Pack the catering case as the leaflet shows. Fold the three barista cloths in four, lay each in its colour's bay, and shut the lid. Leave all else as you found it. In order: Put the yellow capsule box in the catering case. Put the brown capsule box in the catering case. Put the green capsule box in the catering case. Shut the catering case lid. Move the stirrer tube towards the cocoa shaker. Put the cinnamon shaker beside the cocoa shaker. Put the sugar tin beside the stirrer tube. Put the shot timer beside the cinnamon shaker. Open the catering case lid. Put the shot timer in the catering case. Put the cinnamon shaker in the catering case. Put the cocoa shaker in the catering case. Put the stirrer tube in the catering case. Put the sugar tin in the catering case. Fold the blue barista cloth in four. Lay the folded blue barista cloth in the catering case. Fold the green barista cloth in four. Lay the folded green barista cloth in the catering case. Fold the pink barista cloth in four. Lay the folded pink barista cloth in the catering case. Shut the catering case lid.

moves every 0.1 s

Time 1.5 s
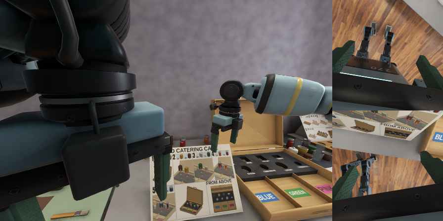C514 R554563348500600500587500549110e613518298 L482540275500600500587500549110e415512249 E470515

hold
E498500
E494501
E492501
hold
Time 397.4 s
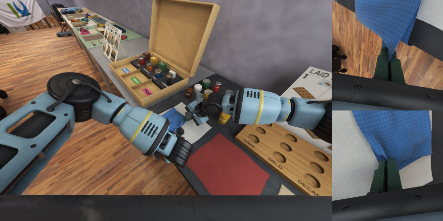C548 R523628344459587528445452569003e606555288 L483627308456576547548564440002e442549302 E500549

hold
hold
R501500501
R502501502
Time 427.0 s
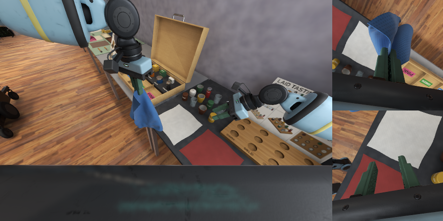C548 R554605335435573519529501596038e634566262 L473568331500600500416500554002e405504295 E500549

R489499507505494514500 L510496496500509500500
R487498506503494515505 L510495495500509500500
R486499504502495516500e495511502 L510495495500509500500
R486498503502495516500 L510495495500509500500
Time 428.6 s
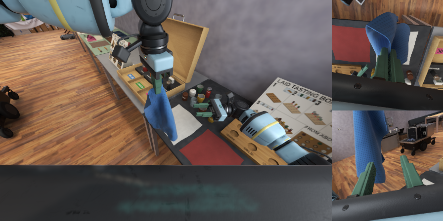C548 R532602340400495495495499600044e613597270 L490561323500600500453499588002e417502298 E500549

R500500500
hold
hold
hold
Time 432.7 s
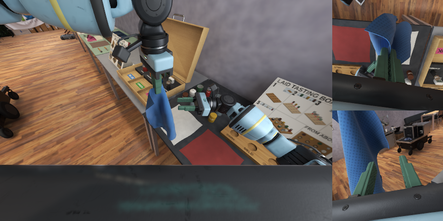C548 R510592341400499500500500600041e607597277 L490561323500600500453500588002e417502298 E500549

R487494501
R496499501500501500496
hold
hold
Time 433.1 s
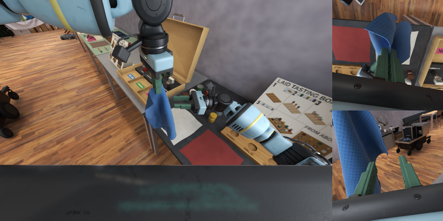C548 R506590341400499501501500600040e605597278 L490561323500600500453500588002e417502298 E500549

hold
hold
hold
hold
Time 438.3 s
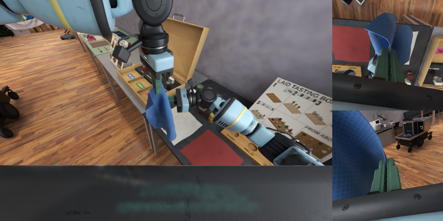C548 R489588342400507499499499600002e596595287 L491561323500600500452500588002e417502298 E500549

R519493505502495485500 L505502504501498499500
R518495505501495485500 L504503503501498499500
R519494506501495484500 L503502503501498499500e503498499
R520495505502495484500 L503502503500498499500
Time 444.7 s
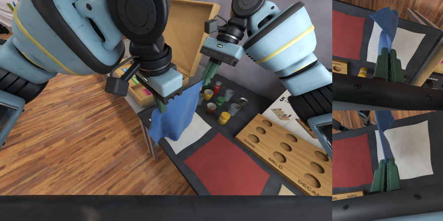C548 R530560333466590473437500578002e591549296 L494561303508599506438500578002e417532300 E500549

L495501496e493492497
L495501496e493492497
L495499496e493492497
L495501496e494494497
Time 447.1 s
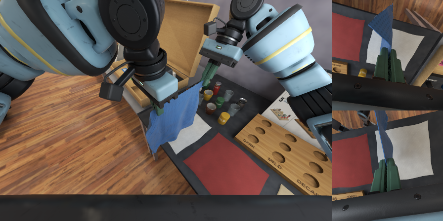C548 R530561333466590473437500578002e591549296 L492562302508599506437500578002e414528299 E500549

L499500499
hold
hold
hold
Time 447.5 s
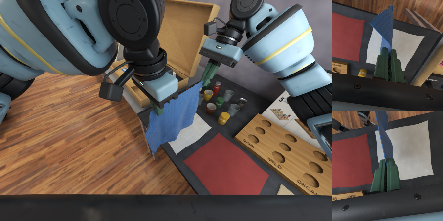C548 R530561333466590473437500578002e591549296 L492562302508599506437500578002e414528299 E500549

hold
hold
hold
hold
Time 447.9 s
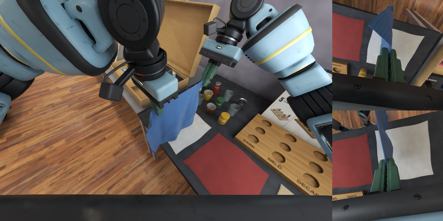C548 R530561333466590473437500578002e591549296 L492562302508599506437500578002e414528299 E500549

L498500499
L496500498
L496500497
L496500496
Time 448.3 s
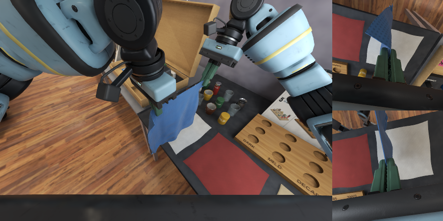C548 R530561333466590473437500578002e591549296 L491562301508599507437500578002e413528299 E500549

L496500496
L496501496
L495501497
L495501497
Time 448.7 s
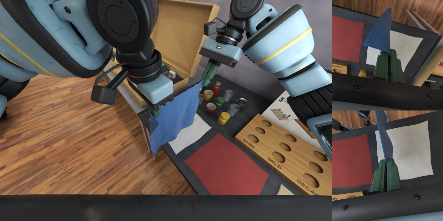C548 R530561333466590473437500578002e591549296 L490562300508599507437500578002e411528298 E500549

L495500496
L496500496
L496500497
L496500497
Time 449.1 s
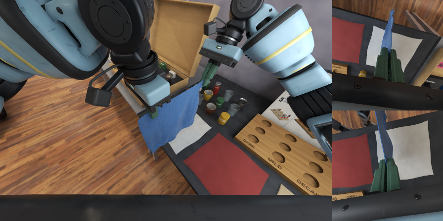C548 R530561333466590473437500578002e591549296 L488562299508599507437500578002e410528298 E500549

L495500496
L496500496
L497500498
L498501499
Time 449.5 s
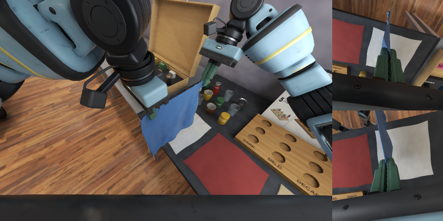C548 R530561333466590473437500578002e591549296 L487562298508599506437500578002e409528297 E500549

hold
hold
hold
hold
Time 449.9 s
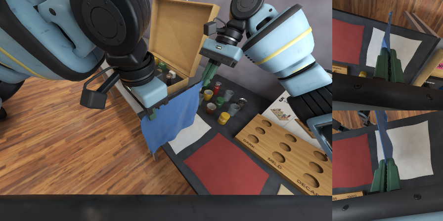C548 R530561333466590473437500578002e591549296 L487562298508599506437500578002e409529297 E500549

hold
hold
hold
hold
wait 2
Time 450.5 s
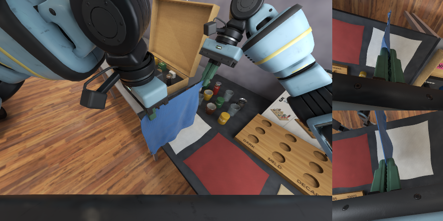C548 R530561333466590473437500578002e591549296 L487562298508599506437500578002e409529297 E500549

L498500498
L497499497
L496500497
L496500497
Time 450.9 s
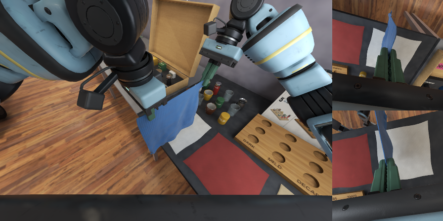C548 R530561333466590473437500578002e591549296 L487562298508599507437500578002e408528297 E500549

L496500497
L496501497
L497501498
hold
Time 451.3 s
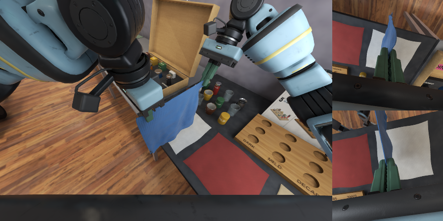C548 R530561333466590473437500578002e591549296 L485562297508599507437500578002e407529297 E500549

hold
hold
hold
R504501501502501498500 L502501500499500501490
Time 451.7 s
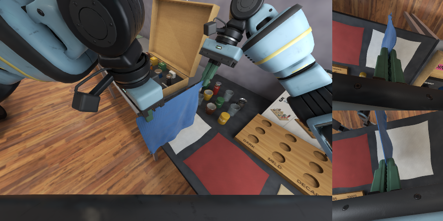C548 R530561333466590473437500578002e591549296 L485562297508599507437500578002e407529297 E500549

R506502502503501496500e506495498 L505501501
R507502502503500496500e507492498 L507501502499500501500
R507501501503500496500e507491498 L507501502499500501500
R506501501504500496500e507491497 L507501502499500502500e509496502
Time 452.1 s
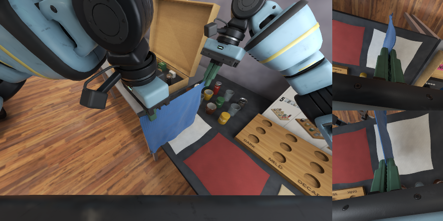C548 R532561333471593477438500578002e594546295 L488561297507600505437500578002e410528298 E500549

R506501501504500496500e506491497 L508501502499501502500
R506501500503500496500e506492497 L508501503499501501500
R505502500503500496500e505492498 L507502504
R505502501503500496500e505492498 L507501503499500501500
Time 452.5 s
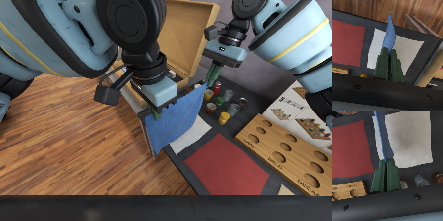C548 R535562333477596482438500578002e597542294 L491562298505600504438500579002e414527299 E500549

R505500500503500496500e505492497 L507500503
R503501499502500497500 L505501501
R501500500
hold
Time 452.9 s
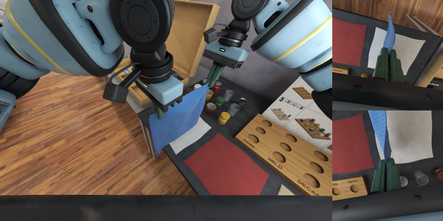C548 R536562333481597485438500578002e598540293 L493563299504600503438500578002e417527299 E500549

hold
hold
hold
hold
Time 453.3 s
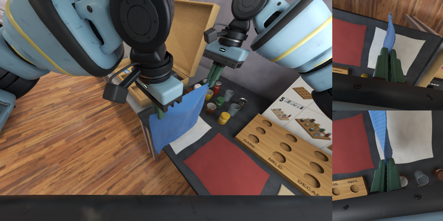C548 R536562333481597485438500578002e598540293 L493563299504600503438500578002e417527299 E500549

hold
R497506504500500498500e497495501 L496506505498500499500
R495512508500500497500e493491503 L493512510497499498500
R493515511499499496500e490490504 L492515511497499498500
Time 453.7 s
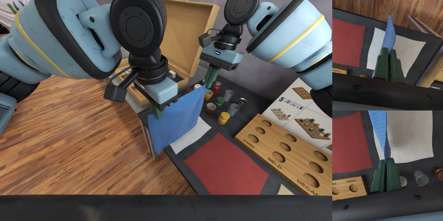C548 R535566336484597484438502578002e596539294 L491566302506600500437503578002e414530299 E500549

R493515512499499496500e488490505 L492515510498500498500
R493515511500500497500e490492504 L492515510
R492514511501500498500e490493503 L492514511499500499500
R493514511501500499500e490498504 L492514511
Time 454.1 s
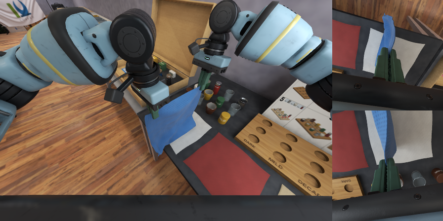C548 R531572341488598484437505578002e591535296 L488572306507600498438506578002e410535299 E500549

R492514512502500499500 L492514511499500499500
R491516512 L491516511
R490512512501500499500 L491513511499500499500
R491514511501500499500 L491514510
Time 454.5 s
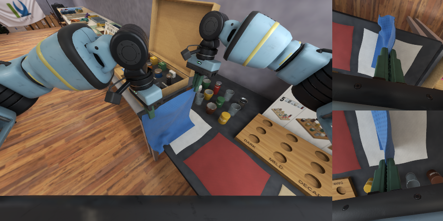C548 R528577345489598485438505578002e586536298 L485577310508600496438508578002e406540298 E500549

R491514511501500499500 L491514511499500499500
R492514511501500499500 L491514511
R492514511 L491514510e492505496
R491513511502500500500 L491513510
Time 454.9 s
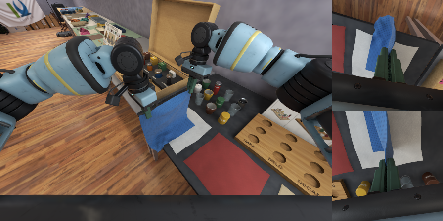C548 R524584351490599487438505578002e580539300 L480585316509599496438509578002e403544297 E500549

R491514512503500500500 L492513510
R491516512503500500500 L491515510501500501500
R491513513504500501500 L491513512502500501500
R490514512504500501500 L491513512502500501500
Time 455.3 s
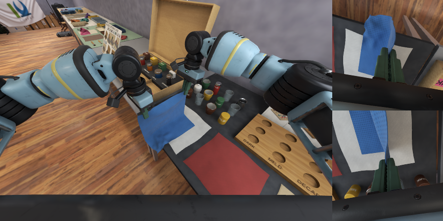C548 R520591356490599492438500578002e574542301 L476591321508600497438507578002e401547296 E500549

R490514512504500501500 L491514512502500501500
R490514512503500502500 L490514512502500502500
R491514512503500502500 L490514512
R490515511504500501500 L491514511502500501500
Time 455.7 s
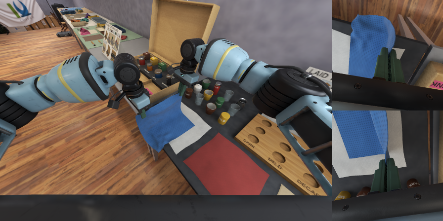C548 R516596361488599495438496578002e569545302 L473597326506600499438504578002e399550295 E500549

R490514512504500501500 L490514511502500501500
R491514512504500501500 L490514511502500502500
R492513511504500501500 L492513510502500502500
R495508506 L496507506
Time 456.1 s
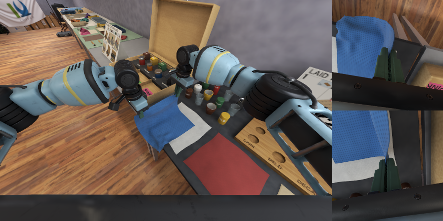C548 R512603366486599501438490578002e564548302 L468603331504600502438500578002e398552294 E500549

R498502502 L499502502
hold
hold
hold
hold
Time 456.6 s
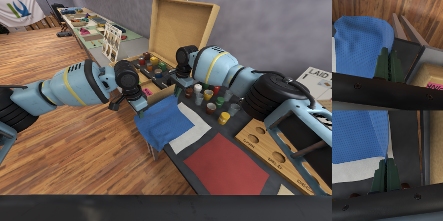C548 R512603367486599502438490578002e563549302 L468603331503600503438500578002e398552294 E500549

hold
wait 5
R505501494502500502500 L505501495503500502500
R509501488504500504500 L510503489506500504500
R513501484504500504500 L513503486507500506500e509495505
